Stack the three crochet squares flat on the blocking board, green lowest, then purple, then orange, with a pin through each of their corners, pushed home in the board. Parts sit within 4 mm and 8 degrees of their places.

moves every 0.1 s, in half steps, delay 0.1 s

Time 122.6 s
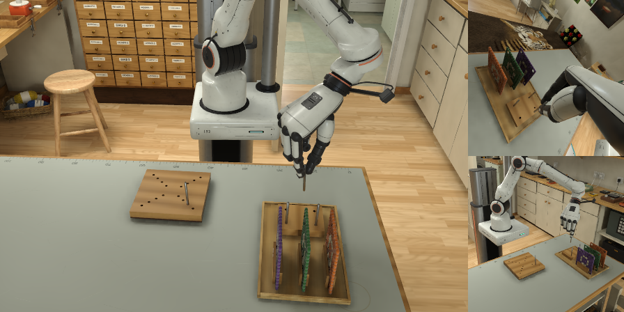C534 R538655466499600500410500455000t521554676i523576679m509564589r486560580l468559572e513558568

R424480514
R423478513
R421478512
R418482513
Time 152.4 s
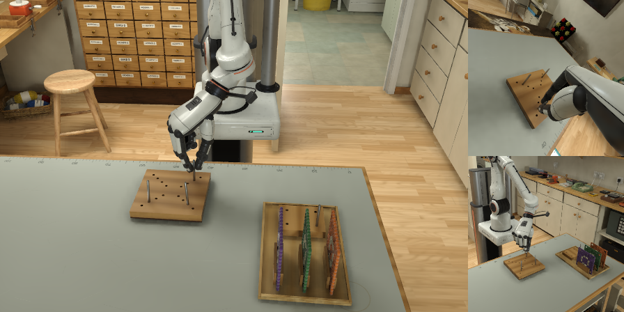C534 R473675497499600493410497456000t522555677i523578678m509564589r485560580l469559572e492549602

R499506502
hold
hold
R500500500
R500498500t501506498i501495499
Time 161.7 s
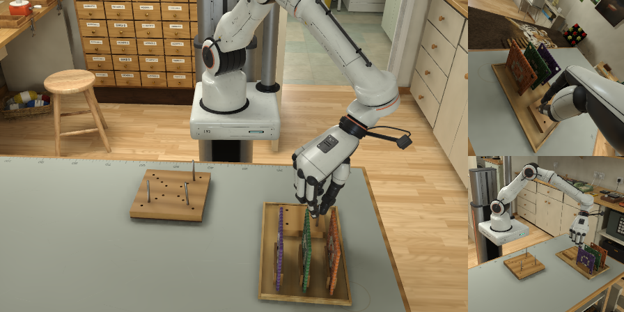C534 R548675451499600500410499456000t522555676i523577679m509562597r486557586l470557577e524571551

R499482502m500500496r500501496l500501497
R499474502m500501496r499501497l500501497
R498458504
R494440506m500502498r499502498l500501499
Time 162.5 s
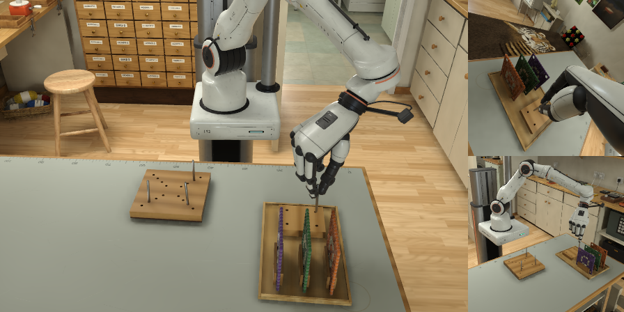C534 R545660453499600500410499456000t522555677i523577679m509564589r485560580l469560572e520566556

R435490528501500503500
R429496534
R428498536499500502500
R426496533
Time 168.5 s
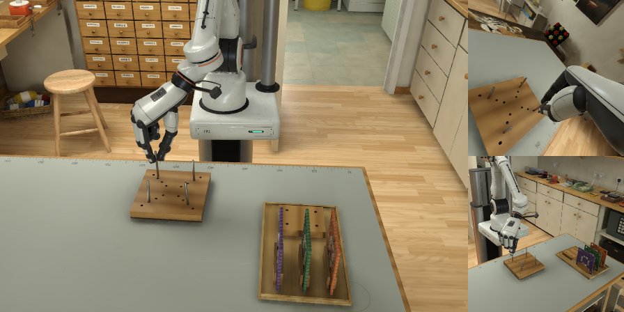C534 R448669499492600496411491456000t521555676i523577679m509564589r486561579l469560572e493549605

R498504499
R499504502
R499504502
R500504500
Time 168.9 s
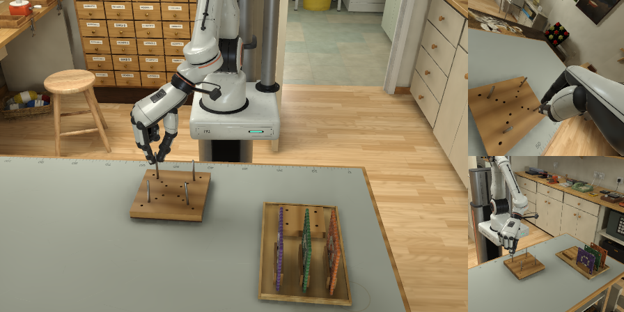C534 R448670499492600496411491456000t521555676i523577679m509564589r486561579l469560572e493549604

hold
hold
R500500500
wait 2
R499502502
R499504502
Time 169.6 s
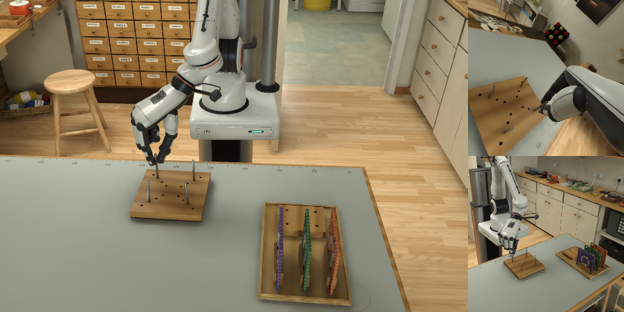C534 R448671499492600496411491456000t521555676i523577679m509564589r486561579l469560572e493549604

R499506502
R499508502
R499510502
R500510500
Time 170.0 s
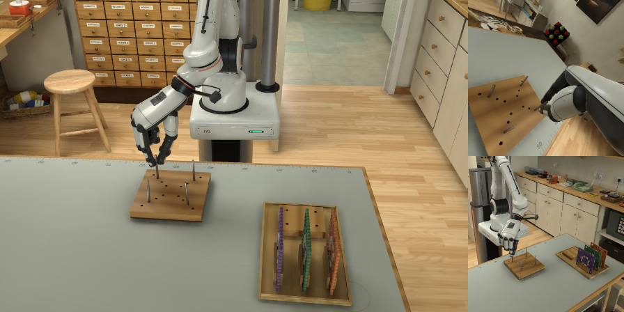C534 R448672499492600496411491456000t521555676i523577679m509564589r486561579l469560572e493549603

R501508498
R500506500
R500506500
R500506500
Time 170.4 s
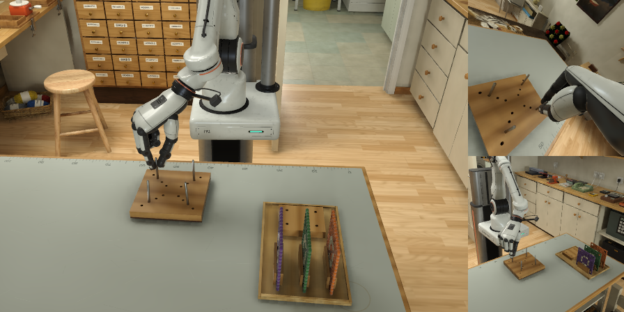C534 R448674499492600496411491456000t521555676i523577679m509564589r486561579l469560572e492549601

R500504500
R500506500
hold
hold
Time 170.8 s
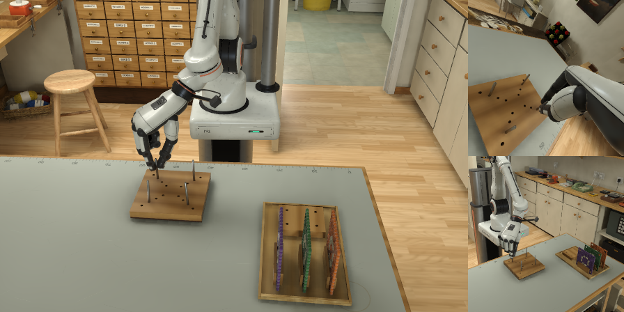C534 R448675499492600496411491456000t521555676i523577679m509564589r486561579l469560572e492549600

hold
R501500503
R500498504t501506499i501492498
R499498502t500502499i500497499
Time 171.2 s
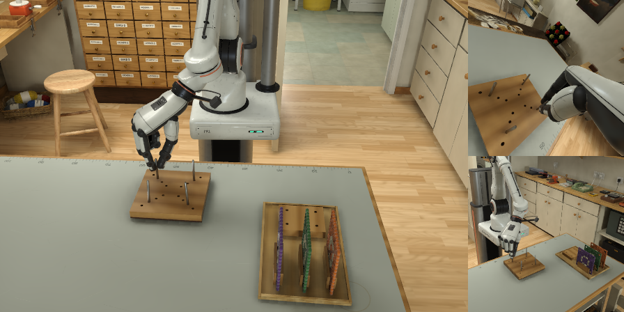C534 R448675499492600496411491456000t521556676i523577679m509564589r486561579l469560572e492549600

Rt500500499i500501500
Rt500499500i500502500
Rt500499500i500502500
Rt500498500i499502500
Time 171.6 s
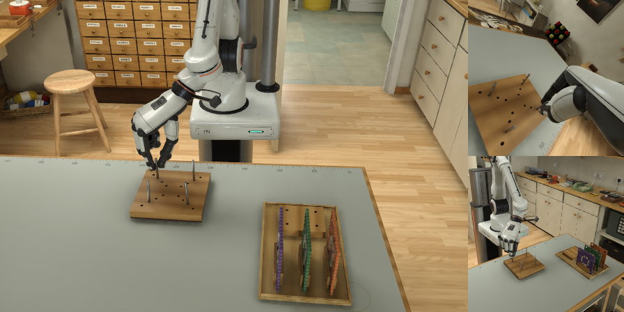C534 R448675499492600496411491456000t520554676i523578679m509564590r486561579l469560572e492549600

Rt501495500i499507500m500499502r500499502l500499502
Rt501492500i499509499m500501505r500496505l500500504
Rt501494500m500499507r500497509l500498505
Rm500495508r500499506l501497508
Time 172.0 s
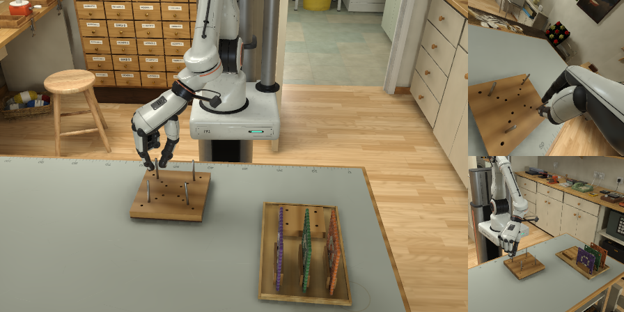C534 R448675499492600496411491456004t521548676i522584678m509564592r486559582l469559574e492549600

Rm500497507r500500503
Rm500500507r500500503l501500502
Rl501500502
Ri500499500r500500503
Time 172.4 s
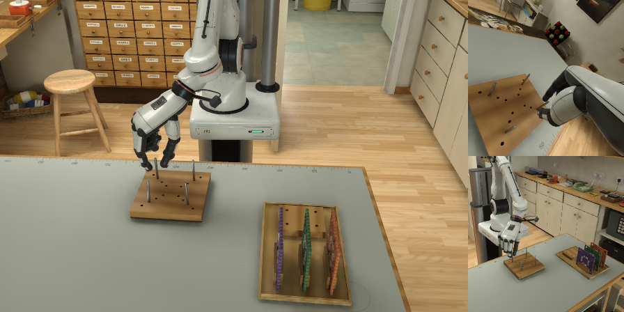C534 R448675499492600496411491456008t521545676i522588678m509561602r486557589l469556582e492549600

Rr500500503
R499496502m500500501r500500503l500499502
R499484502
R499468502
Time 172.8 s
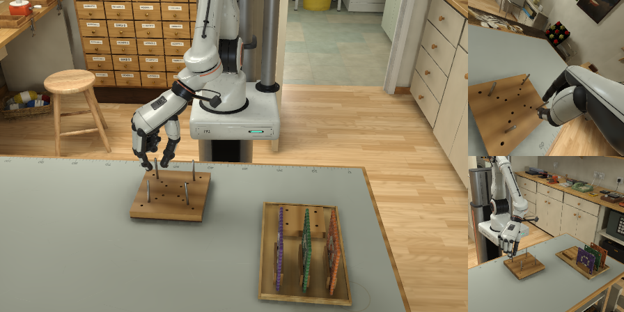C534 R448675499492600496411491456008t521545676i522587678m509562605r486557593l470556584e492549601

R499454497
R499446493499500502500
R500448479495500504500
R498458470492500507500
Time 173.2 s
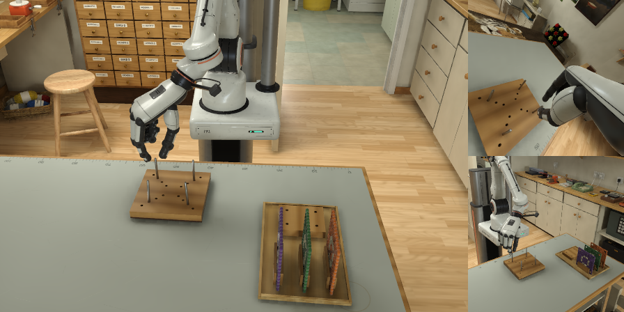C534 R448666498491600496411490456008t521545676i522587678m509562605r486557594l470555585e493549607

R497468455490500510500
R495480445486500513500
R496486436483500514500
R495490438483500514500
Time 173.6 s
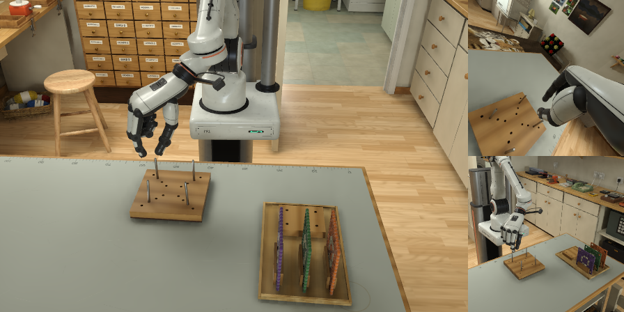C534 R447658488484598488412480457008t521545676i522587678m509562605r486557594l470555585e493549604

R495490450486500513500
R497492464488500509500
R496494482493500505500
R498498495
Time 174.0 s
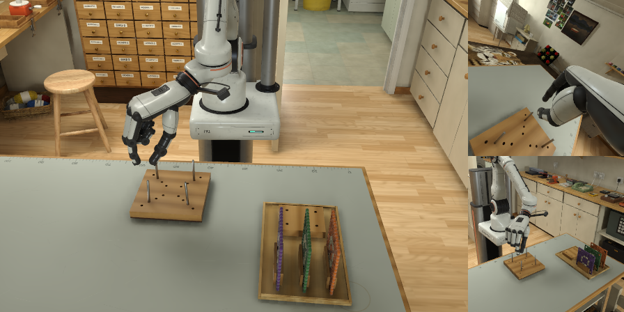C534 R446656477476595479414469460008t521545676i522587678m509562605r486557594l470555585e492549595

hold
hold
Ri500501500
Rt520507500i499516502m499499506r500500502
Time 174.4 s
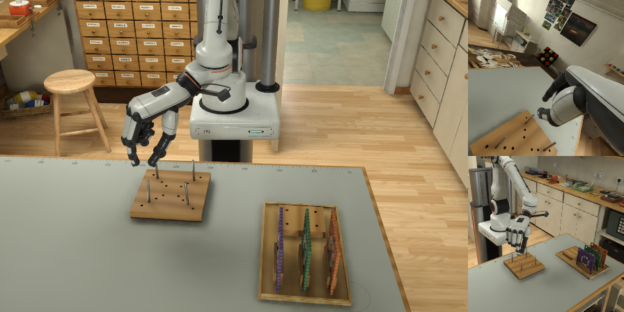C534 R445656476475594478414468460008t521545676i522587678m509562605r486557594l470555585e492549594

Rt553531489i497559497m497513543r499500524l500499506
Rt566555468i507586481m494573571r495538568l495512542
Rt546571447i511585463m494636540r490612563l482561562
Rt502572440i514548471m501628493r491636515l469602534
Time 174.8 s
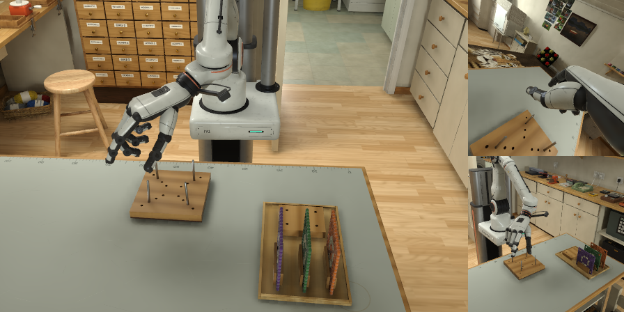C534 R445656476475594477414468460027t588588655i525664668m504610675r483577652l470561618e492549594

Rt485545462i510519485r495598473l479595493
Rt489517486i506509491r500527485l492544483
Rt498498503i497491509m500498501r500501499l499512491
Rt498480514i487449533m499445525r502463521l501493505
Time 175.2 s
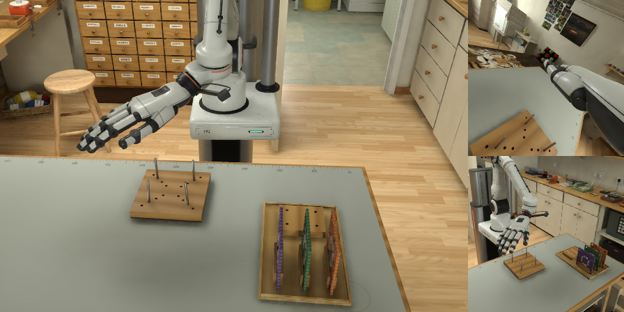C534 R445656476475594477414467460039t584645607i537699642m506710653r476696648l441664631e492549594

Rt485460518i488402538m500378507r505404514l510445518
Rt468444509i493398519m502372454r509374464l523400490
Rt456441495i500427499m503423429r508412428l523411451
Rt467459489i502467495r504468443l505455445
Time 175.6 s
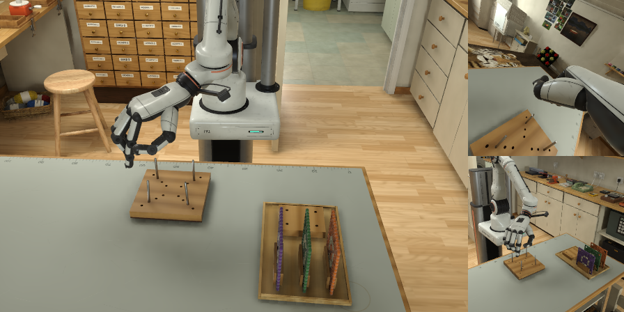C534 R446656476475594478414468460000t557594625i523590682m507570636r484569638l461577635e492549594

Rt481480494i501489498m501497485r501496479l506491470
Rt494496496i500496499m501499496r500500492l504499492
R499502502t498498498i500497499r500501494l502501494
R501508503m500500499l502502495
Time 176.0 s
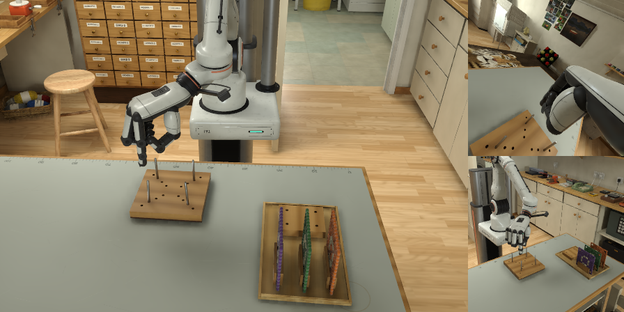C534 R445656476475594478414468460000t531564615i524570678m509562606r486557596l467553590e492549594

R504516502r500500499
R505522503
R507526504
R505526503
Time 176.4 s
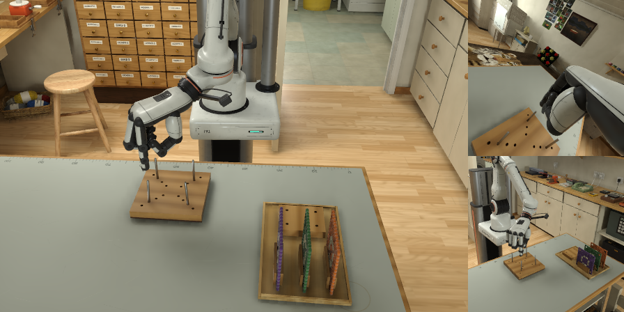C534 R446660476475594478414468460000t530563614i525568677m509562606r486557594l469555585e492550592

R504524502
R503516504
R501512503
hold
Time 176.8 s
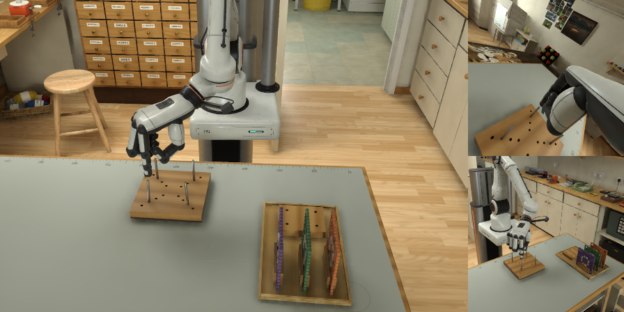C534 R447665477475594478414467460000t530563614i525568677m509562606r486557594l469555585e492550589

R499502502
hold
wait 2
R496502500
R494506499
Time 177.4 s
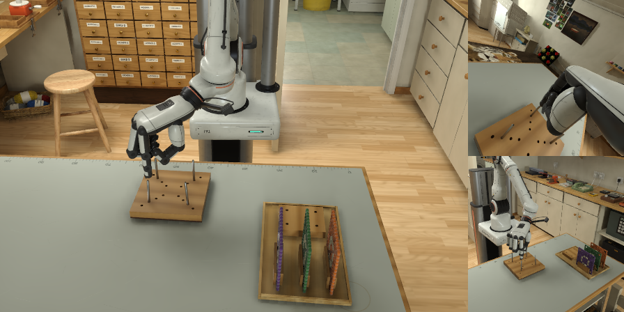C534 R447665477475594478414468460000t530563614i525568677m509562606r486557594l469555585e492550589

R496506498
hold
hold
hold
hold
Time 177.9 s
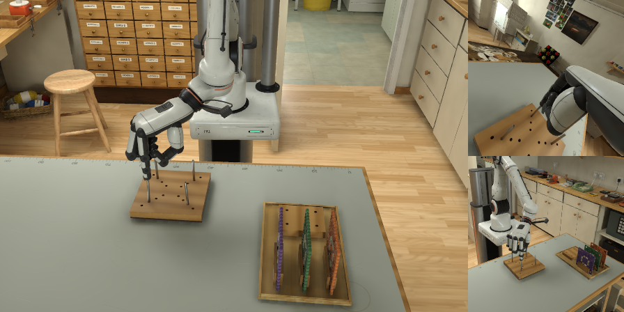C534 R447666476475594478414468460000t530563614i525568677m509562606r486557594l469555585e492550587

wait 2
R499502502
R497504501
R497506501
R499504502
R501506503
